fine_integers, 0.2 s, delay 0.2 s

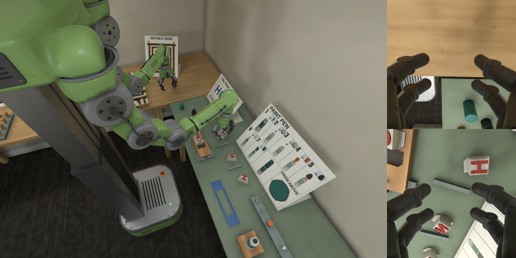R 530 -58 100, -1 -1 -100, 95 32 -1, 49, tips 18 -32 147, 18 33 147, -18 33 147, -18 -32 147. L 353 451 94, 0 -1 -100, 100 -1 0, 54, tips 18 35 147, 18 -35 147, -18 -35 146, -18 36 147. Base. Camera 177 -598 920, 20 59 -78, 94 -34 -1
52981,-5822,10034,18259,25536,-261,4910,1842,-3244,14693,1842,3266,14682,-1842,3278,14658,-1842,-3250,14662,35260,45052,9423,22283,22034,-50,5431,1843,3500,14681,1842,-3531,14675,-1842,-3492,14636,-1842,3573,14652,0,0,0

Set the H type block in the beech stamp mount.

55740,-20,5911,17649,25960,13,4867,1842,-3227,14690,1842,3237,14680,-1842,3274,14654,-1842,-3256,14659,34913,46808,11513,22353,22098,5,5439,1842,3444,14681,1842,-3501,14676,-1842,-3523,14641,-1842,3566,14658,-10,-1,0
